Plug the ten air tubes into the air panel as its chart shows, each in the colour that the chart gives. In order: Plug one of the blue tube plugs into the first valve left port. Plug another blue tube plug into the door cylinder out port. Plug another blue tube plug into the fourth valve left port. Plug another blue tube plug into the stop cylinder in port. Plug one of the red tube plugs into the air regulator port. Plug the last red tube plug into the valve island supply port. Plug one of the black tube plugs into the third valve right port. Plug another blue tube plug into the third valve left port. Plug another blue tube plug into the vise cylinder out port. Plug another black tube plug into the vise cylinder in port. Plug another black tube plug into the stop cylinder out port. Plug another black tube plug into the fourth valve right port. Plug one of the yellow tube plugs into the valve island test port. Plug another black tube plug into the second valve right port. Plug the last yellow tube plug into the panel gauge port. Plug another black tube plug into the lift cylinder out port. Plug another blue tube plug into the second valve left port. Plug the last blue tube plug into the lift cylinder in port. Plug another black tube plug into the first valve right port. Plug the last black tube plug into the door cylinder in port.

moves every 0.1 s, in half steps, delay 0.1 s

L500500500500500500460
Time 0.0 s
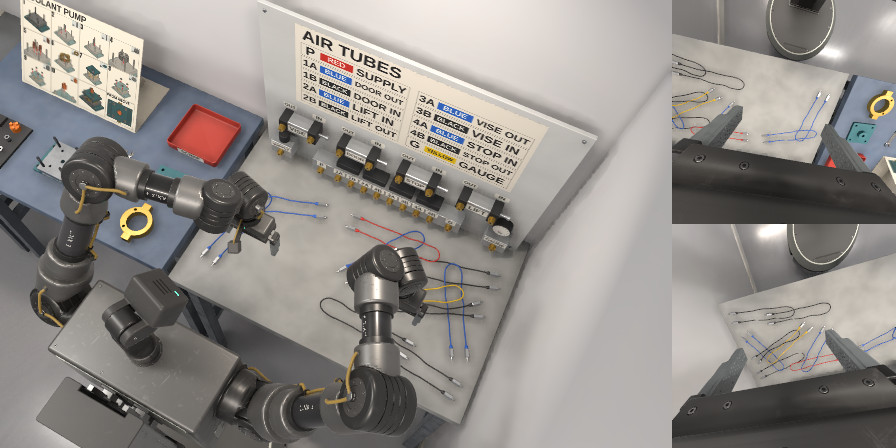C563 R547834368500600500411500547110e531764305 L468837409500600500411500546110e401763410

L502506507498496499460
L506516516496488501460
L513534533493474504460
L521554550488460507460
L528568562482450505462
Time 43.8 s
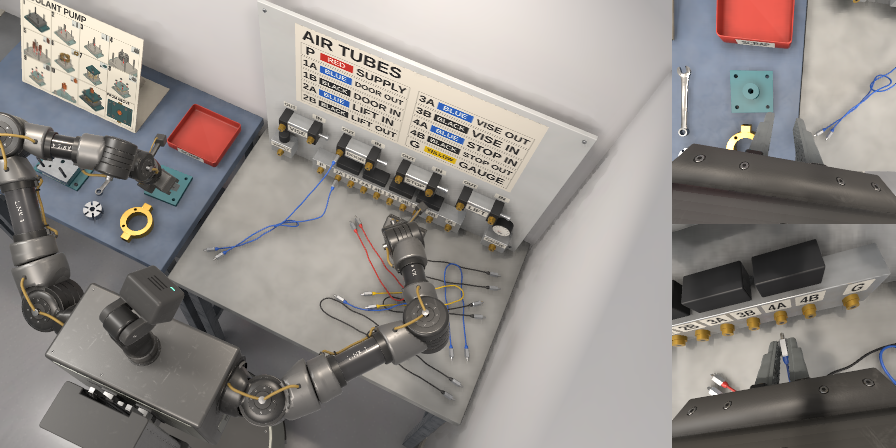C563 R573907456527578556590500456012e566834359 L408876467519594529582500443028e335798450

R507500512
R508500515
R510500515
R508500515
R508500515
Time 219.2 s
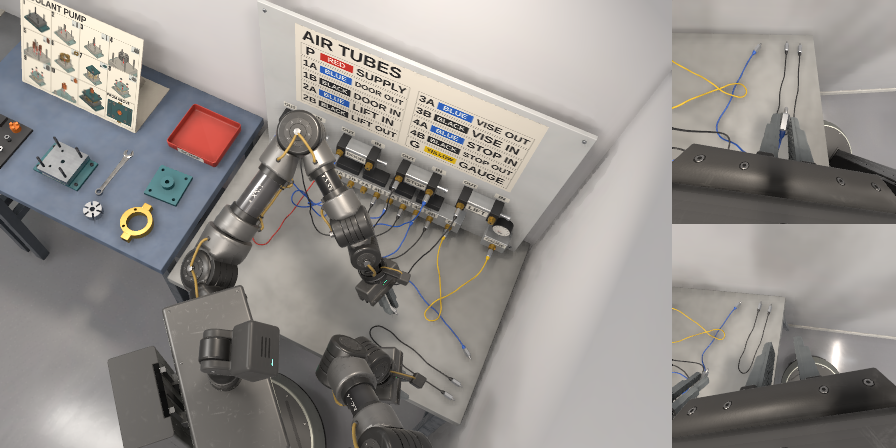C563 R557856329547588494488500401028e537764282 L550876387540586469439500421013e491793457

L432404561507454510500e395418496
L433404566505454512500e390428493
L430406567505454512500e390442493
L432414568505454512500e402466500
L446442572503452511500e431490507
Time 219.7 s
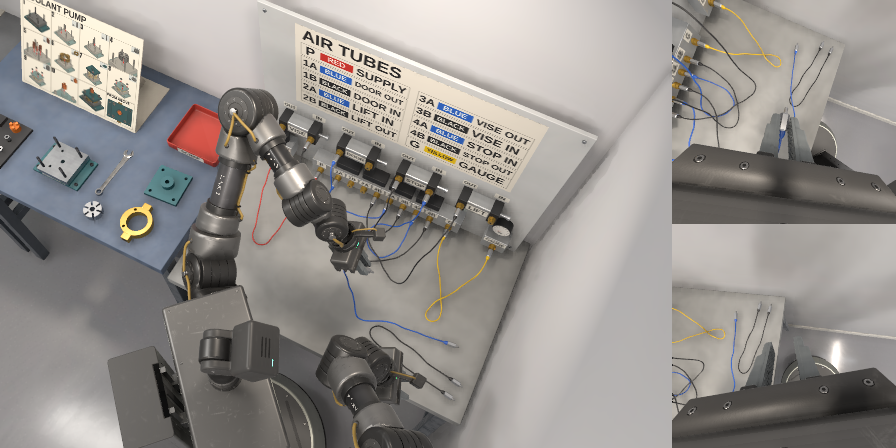C563 R557856329547588494488500401028e537764282 L532852403542590489475500403013e463778457

L462472579501448511500e460506515
L482516584500444508500e491516518
L494550592500440506500e509522519
L501568596500438506500e519528520
L502570599501438504500e523532521
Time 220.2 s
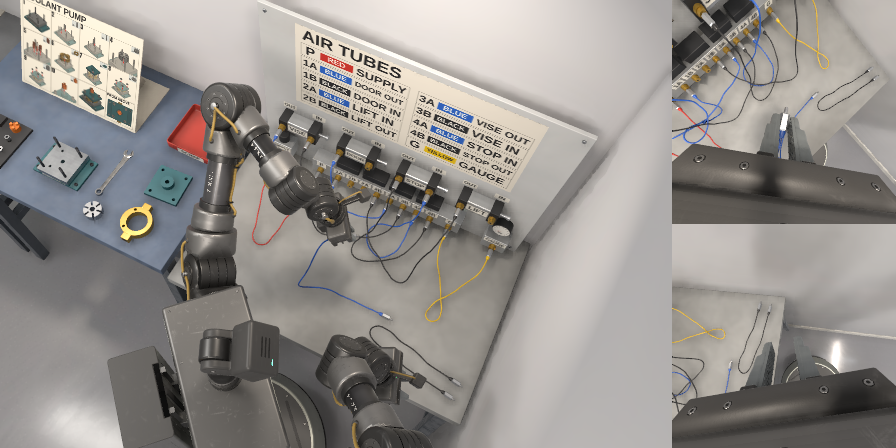C563 R557856329547588494488500401028e537763282 L527855423537593507520499402013e458781462

L504570599501440504500e525536522
L504572599499440504500e526540524
L507578598500440500500
L510584593506446495500
L512594587511452491500
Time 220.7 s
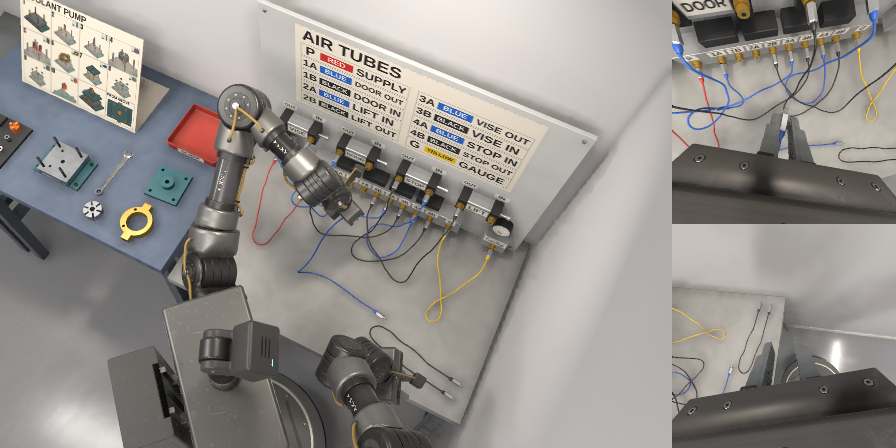C563 R557856329547588494488500401028e537764282 L529877451526593526570500429013e466794470

L514600579516456488500e557550511
L517604572520462487500
L519600564520470487500
L519584556515478492500
L519564549510486495500
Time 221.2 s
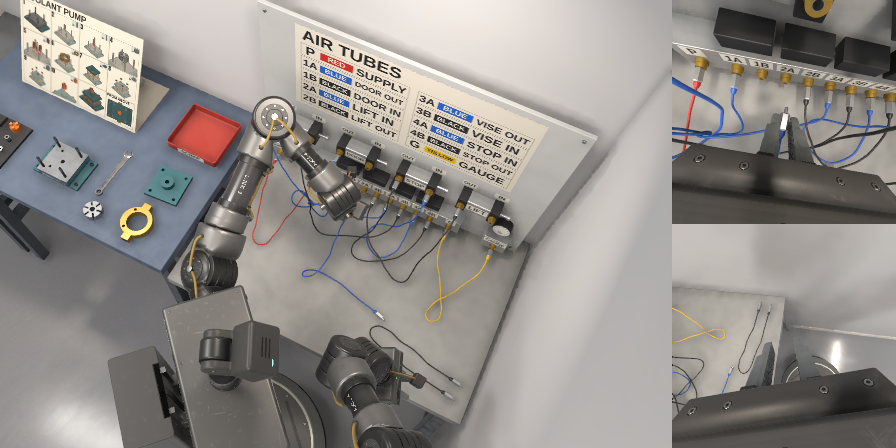C563 R557856329547588494488500401028e537764282 L533901469524585546589500454013e481809472

L514540537
L508522523
L504510509
hold
hold
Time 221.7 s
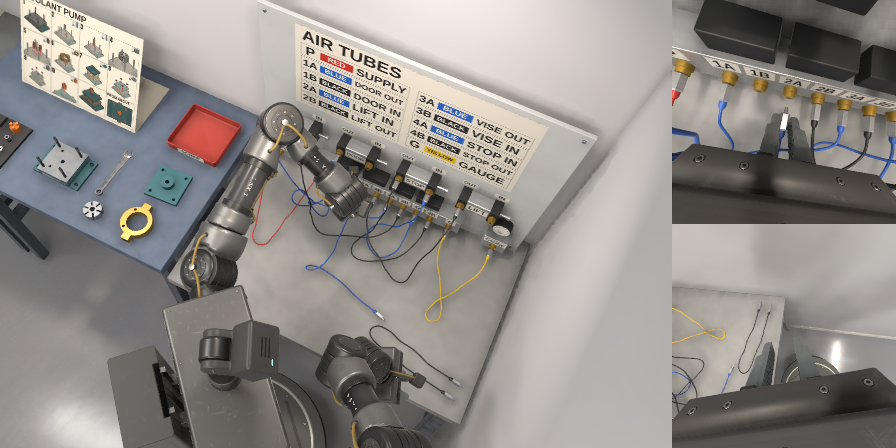C563 R557856329547588494488500401028e537764282 L535907474524584549590500456013e482814473

hold
hold
L503498505
L505498510
L508498517
L509498519
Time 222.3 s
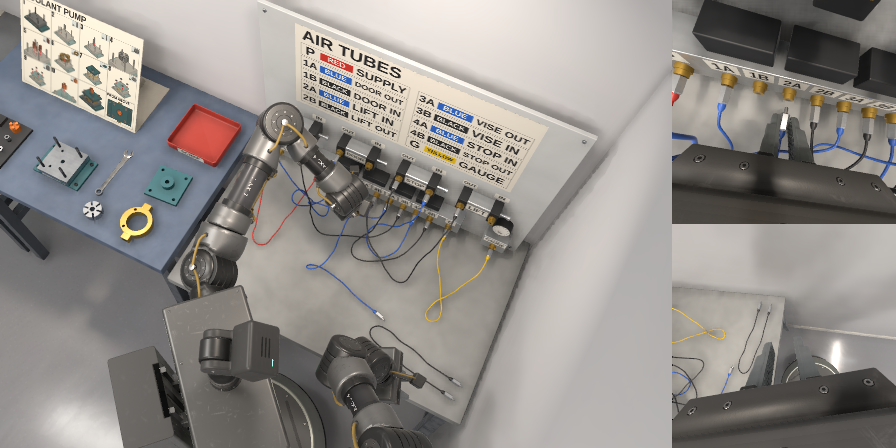C563 R557856329547588494488500401028e537764282 L536907476524584549590500456013e482814474

L509500519
L509500517
L509500517
L511500520
hold
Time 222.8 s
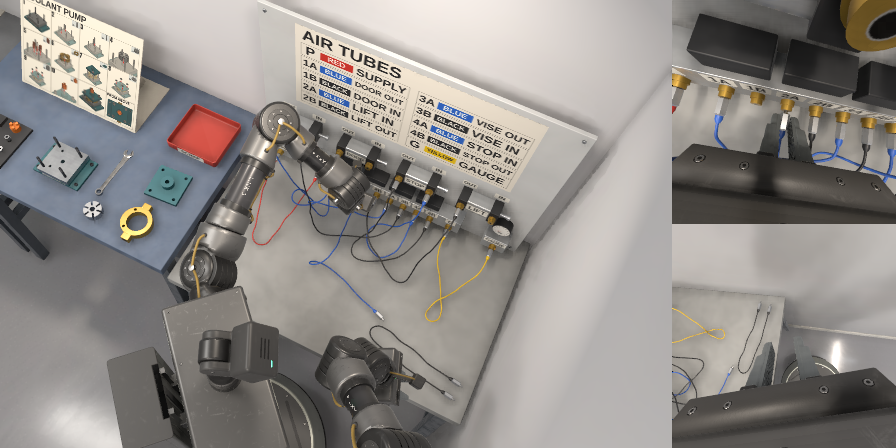C563 R556856329547588494488500401028e537764282 L538907479523585548590500456013e480815475

L505500510
L503500505
L501500498
hold
hold
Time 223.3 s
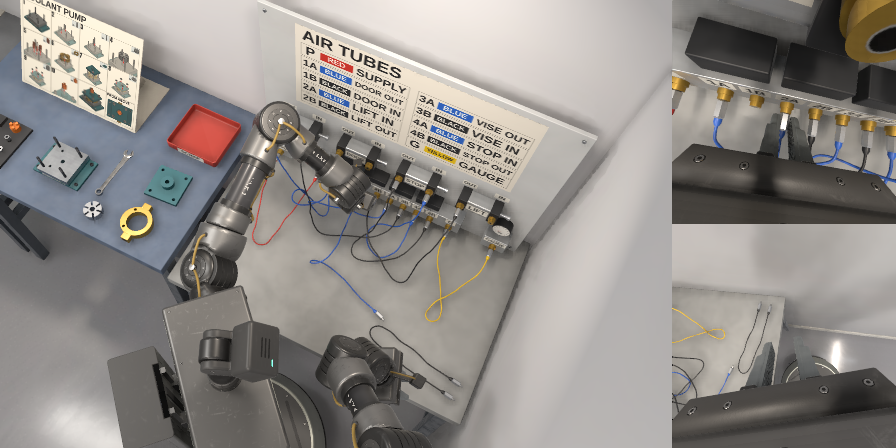C563 R557856329547588494488500401028e537764282 L538907479524584549590500456013e481815474

hold
L499500498
hold
L499500498500500500516
hold
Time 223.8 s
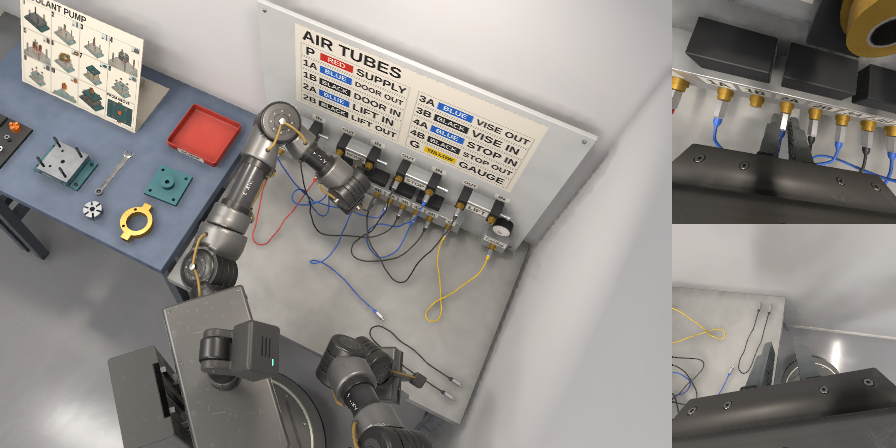C563 R557856329547588494488500401028e537764282 L538907479524584549590500456013e481815474

L501498498
hold
L500498500
L495492494
L492482485
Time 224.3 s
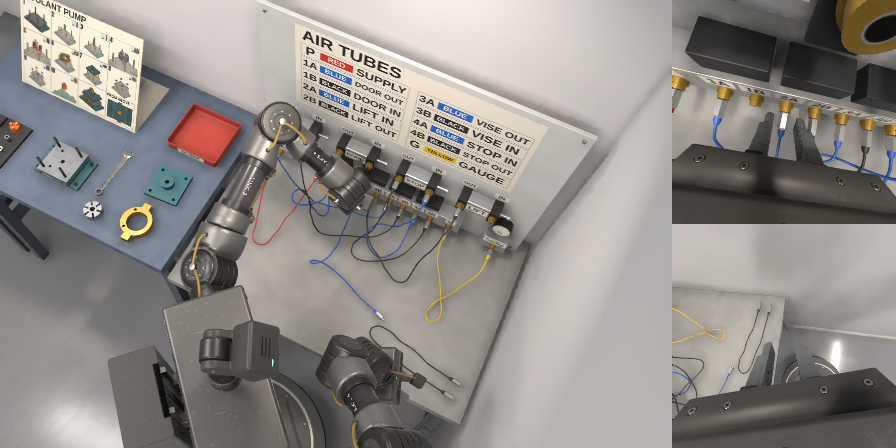C563 R557856329547588494488500401028e537764282 L538907479524584549590500456029e481815474

L486462469498502501500
L481444453497506503500
L478428439493514504500
L478420431488522507500
L484430427485530510500
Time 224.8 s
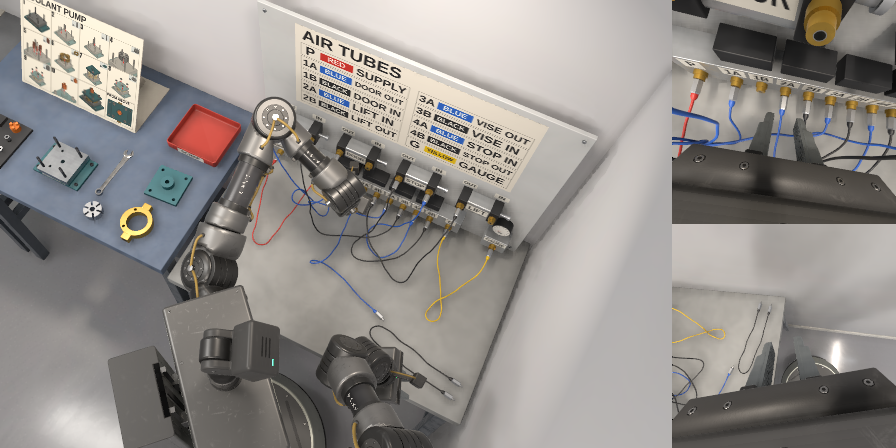C563 R557856329547588494488500401028e537764282 L534894468526586544587500450029e475805472

L491448424484540512500
L500474421485548514500e483480495
L508496417487554515500e500488494
L512510416490558514500e511498497
L513514418490562512500e518504497
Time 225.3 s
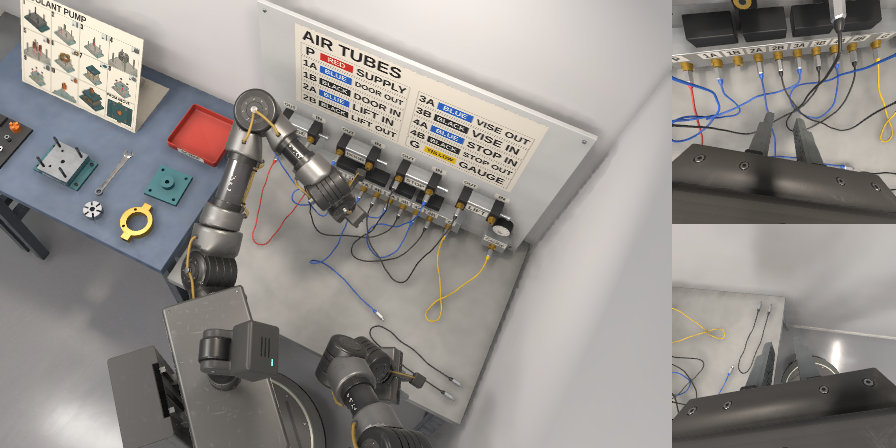C563 R557856329547588494488500401028e537764282 L533885448529593522560501420029e472800471

L513516429493562508500
L514518437496562505500
L514520444499562502500
L516520444500562500500
L516520444499562498500
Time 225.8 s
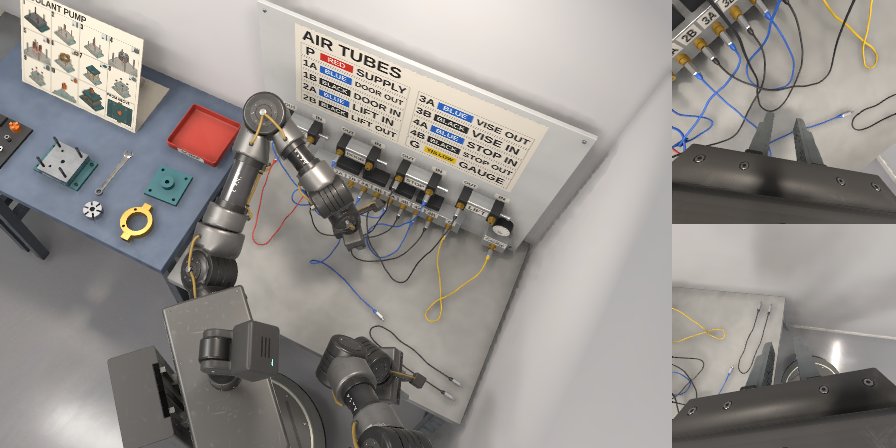C563 R557856329547588494488500401028e537764282 L536889432530595505514500401029e476802471

L518520445499562498500e518520501
L516524444498560493500e518522501
L518530439495558488500
L518540432489552480500
L518550430483550472500
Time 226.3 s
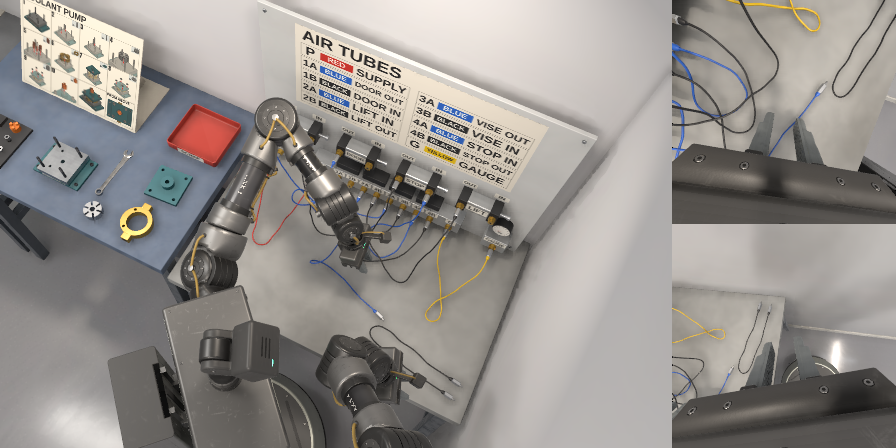C563 R557856329547588494488500401028e537764282 L541896415533593484456500410029e483812472

L515556434479546471500
L514560439477542472500
L510550459481530480500
L504536478487518486500e485550514
L501518490e492522506
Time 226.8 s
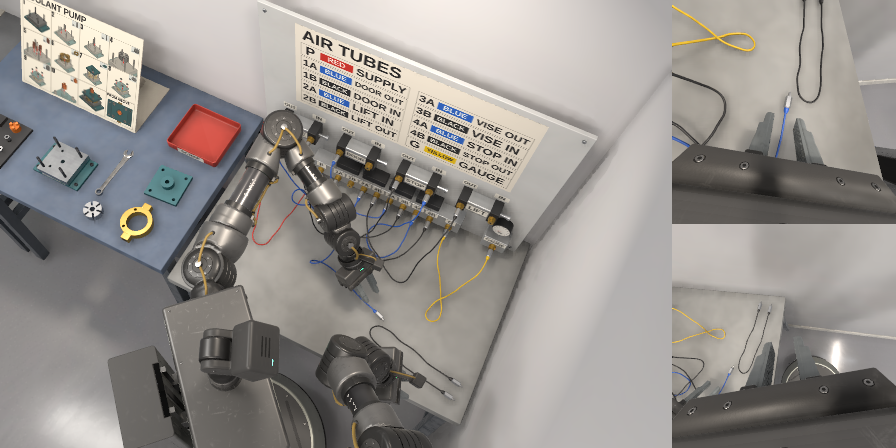C563 R557856329547588494488500401028e537764282 L544910401541580457427500431029e481833478

hold
hold
hold
L506506493
L513512485500498500500
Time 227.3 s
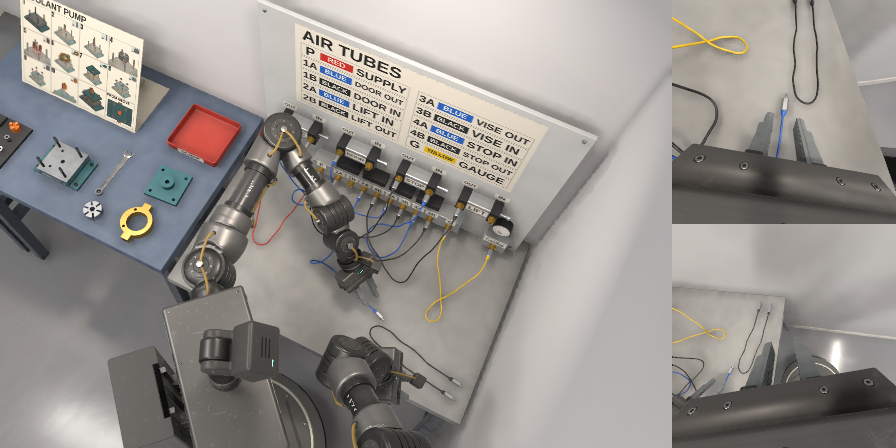C563 R557856329547588494488500401028e537764281 L544912400542579455426500433029e482834478

L524522476500496500500
L530530469500494500500
L527534472
L518532482500496500500
L509524492
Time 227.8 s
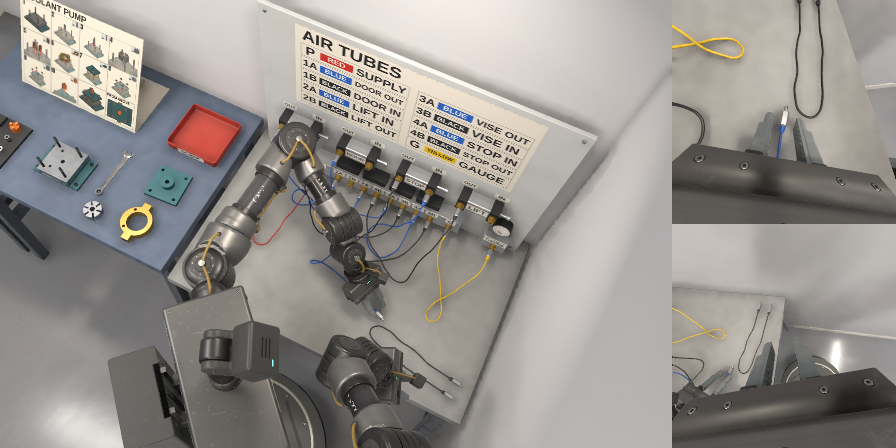C563 R557856329547588494488500401028e537764282 L550918394543579456428500430029e491838474

L501516498
L498508499
L498502499500500500472
hold
hold
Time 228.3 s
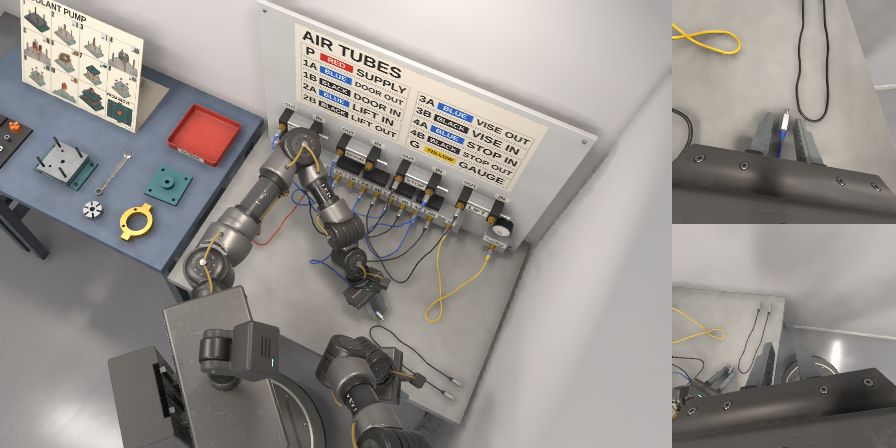C563 R557856329547588494488500401028e537764282 L551922393543579457429500430028e492841473

hold
hold
hold
L500498500
L496490505
L491478510
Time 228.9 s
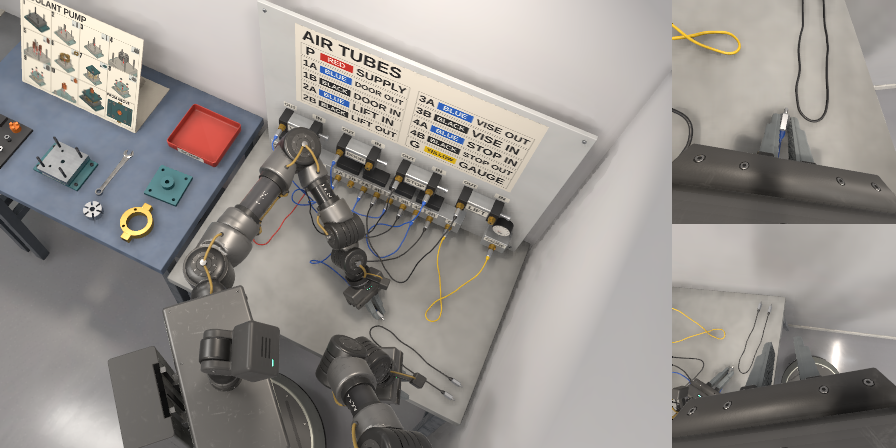C563 R557856329547588494488500401028e537764282 L551921393543579457429500430013e492840473

L481458522500498500500
L478438533499494502500e452452521
L491428539498482501500e456440514
L512426537498468501500e477442501
L539430532497454503500e503444488
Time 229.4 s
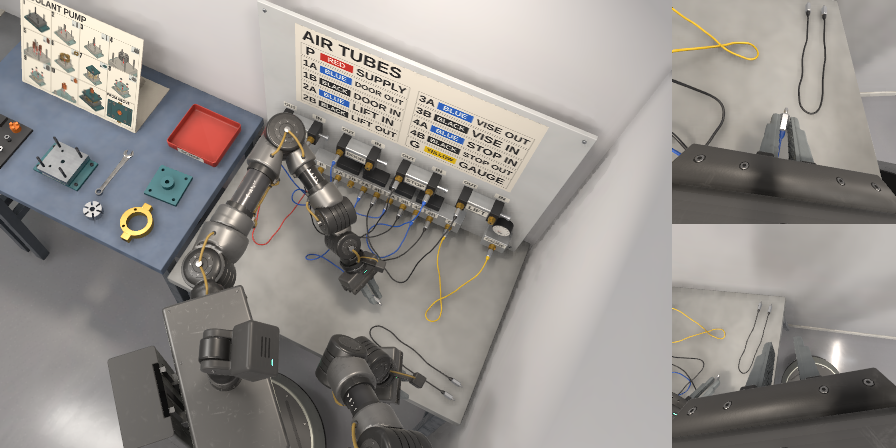C563 R557856329547588494488500401028e537764282 L548906401548578461439499421013e482829477

L558436530497446503500e529438473
L571446527498440501500
L578452527498438501500
L582458526496440501500
L584458525496440501500
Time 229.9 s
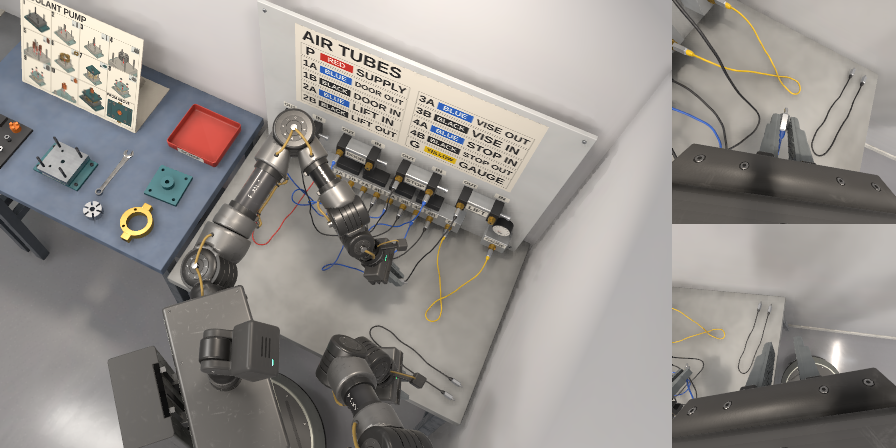C563 R557856329547588494488500401028e537763282 L566892409560579487486494401013e494814467

L586460521496440499500e571446421
L588460520498438499500e572448411
L587460521498440499500e568460410
L587458523496440499500e564470410
L581458530497438497500
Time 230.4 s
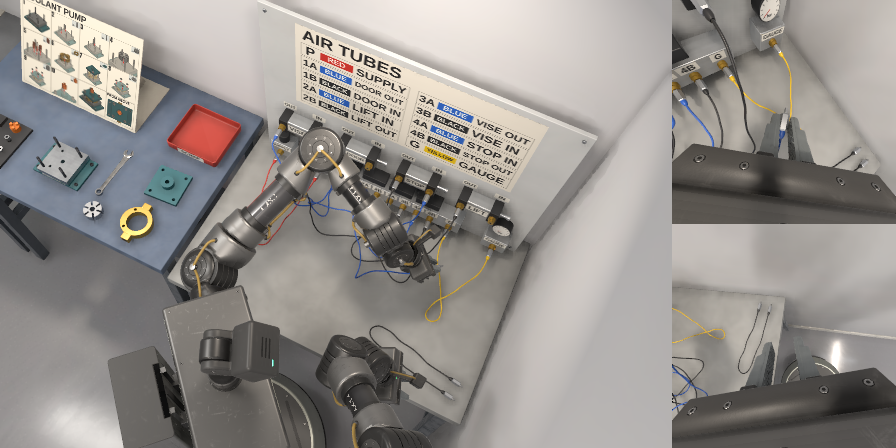C563 R557856329547588494488500401028e537764282 L589881415559579517539490408013e511803446

L577460535497438497500
L574464538499440498500
L575466543499440498500
L571470542499444496500
L563478541499452496500e551528396
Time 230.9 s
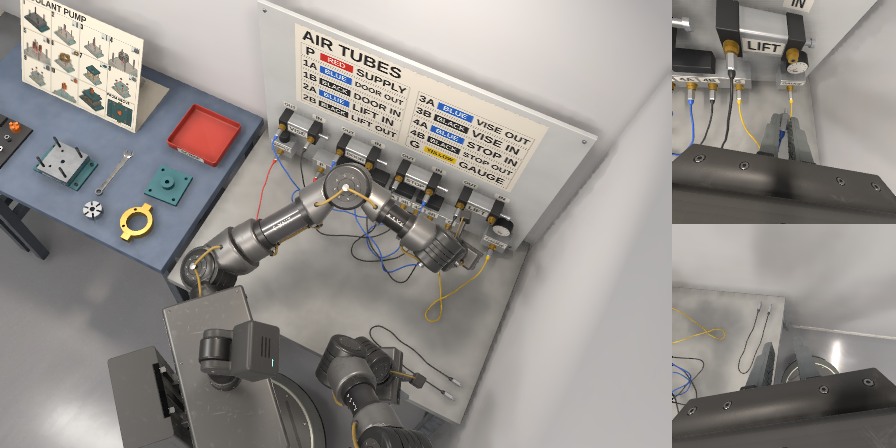C563 R557856329547588494488500401028e537764282 L609871425544579543580487442013e525804422

L548496541499466496500e542534421
L536508540501480498500
L521518533
L512518522
L505510512
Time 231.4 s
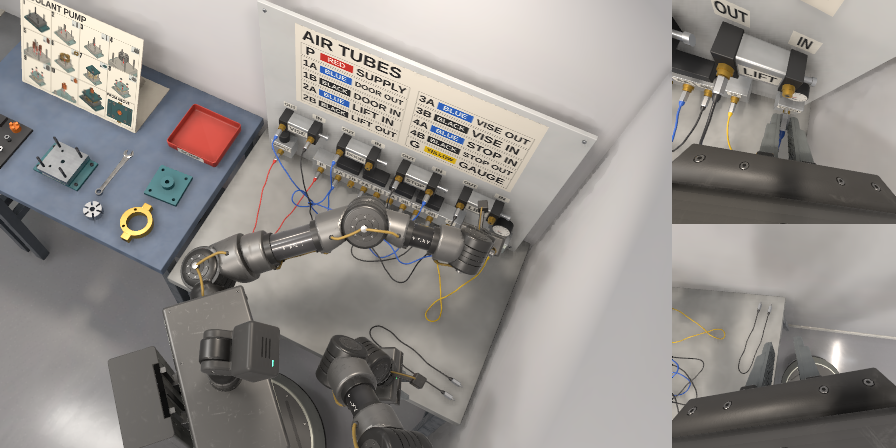C563 R557856329547588494488500401028e537764282 L617873434537578550589485457013e532812410

hold
hold
hold
hold
hold
L503500505
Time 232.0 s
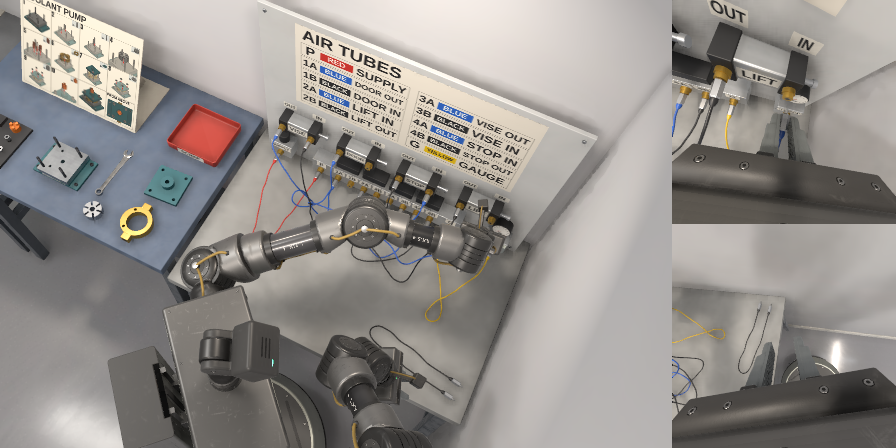C563 R557856329547588494488500401028e537764282 L617873435537578550589485456013e532812410

L505500512
L508500517
L509498519
L509498519501500498500
L509498519
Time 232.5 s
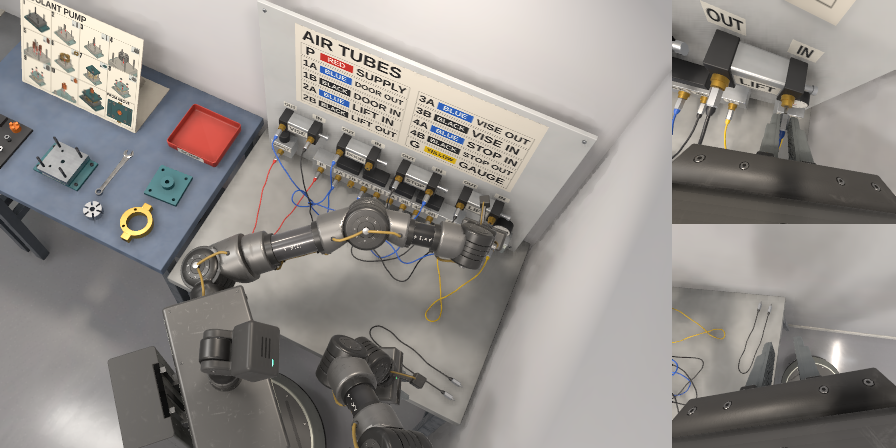C563 R557856329547588494488500401028e537764282 L619873438537578550589486457013e533814410

L510498522
L510498522
hold
hold
L502500507
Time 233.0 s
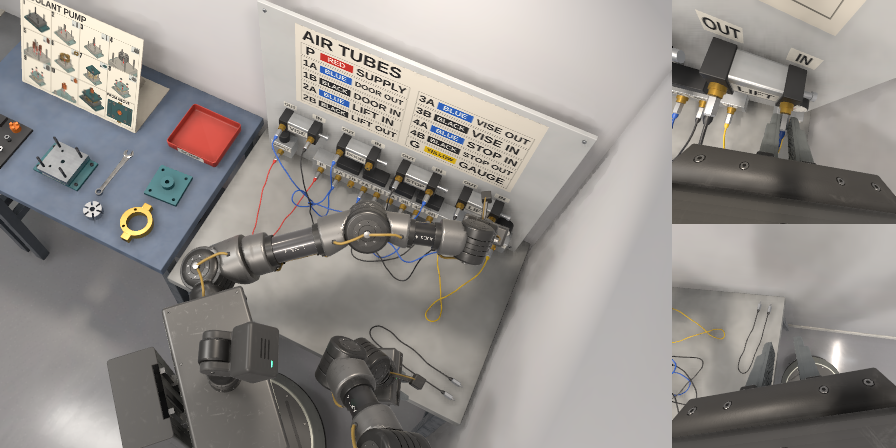C563 R556856329547588494488500401028e537764282 L620873440537579549589485456013e533816409

L500500500
hold
L498498499
hold
hold
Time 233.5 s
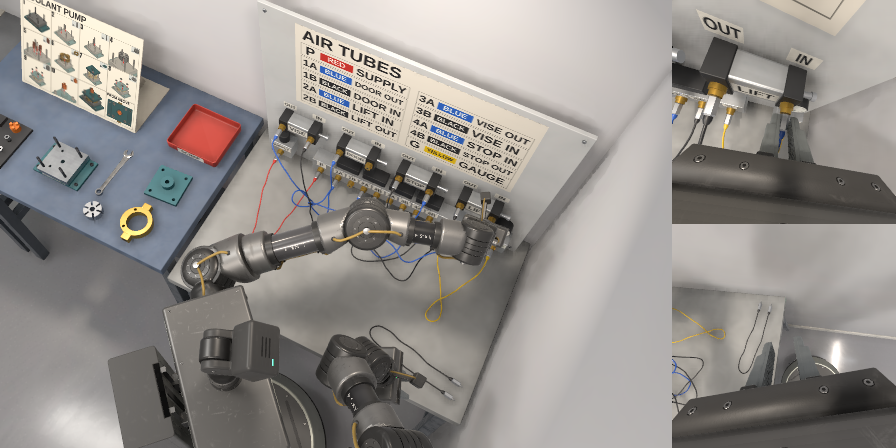C563 R557856329547588494488500401028e537764282 L619873440538578550589485456013e533814411

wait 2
L501500504
L502500507
L505500512
L506500514
hold
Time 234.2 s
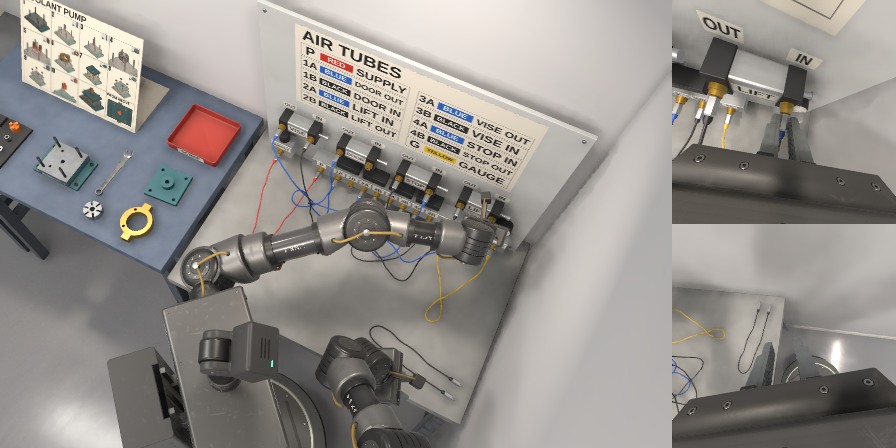C563 R556856329547588494488500401028e537764282 L620873440537579549589485456013e533816410

hold
L504500507
L501500502
L500500500
hold
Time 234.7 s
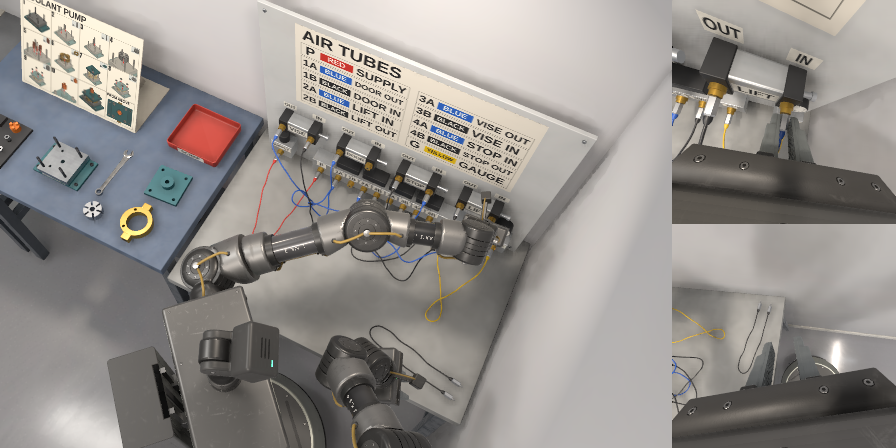C563 R557856329547588494488500401028e537764282 L620873440538578550589485456013e533815410

hold
L499500502500500500516
hold
hold
hold
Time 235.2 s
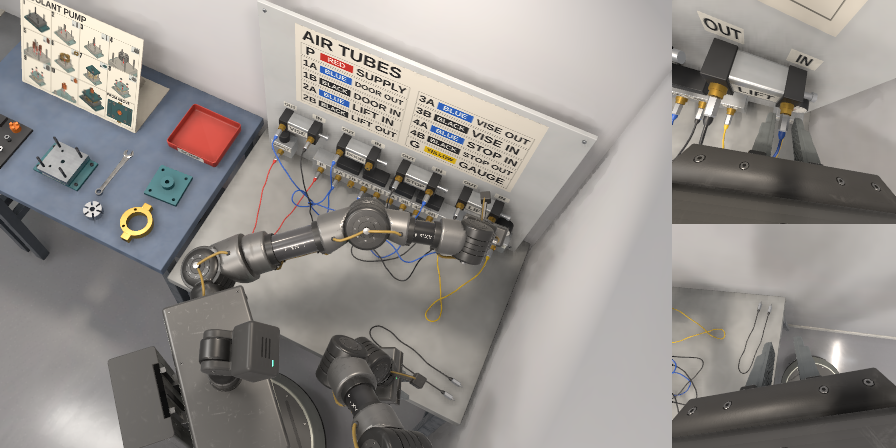C563 R557856329547588494488500401028e537764282 L619873440538578550589485456029e533815411

hold
L496494493
L490486485
L481478472500502500500
L475478457499508502500
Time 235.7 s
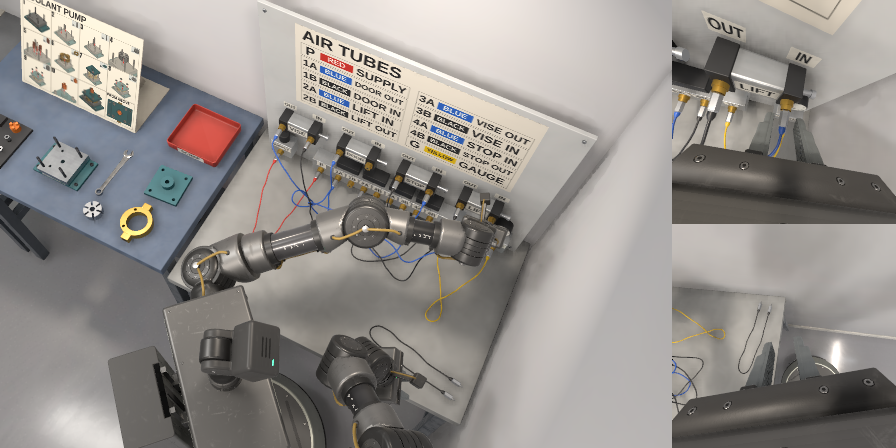C563 R557856329547588494488500401028e537764282 L618871437538578550588485456029e531811412

L472492438501524502500
L472512423501538504500
L473530415500548506500
L474542411500554506500e477486541
L474550405500558506500e482494539
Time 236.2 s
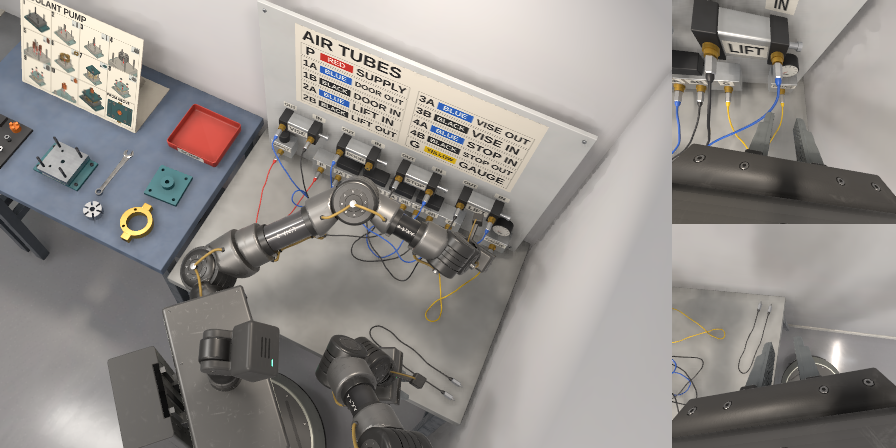C563 R557856329547588494488500401028e537764282 L611875417550579536569489428029e525804421

L472554402500560506500e490506533
L473558400500560506500e497514526
L474558405503560505500
L478558406503560505500
L478560404503560505500
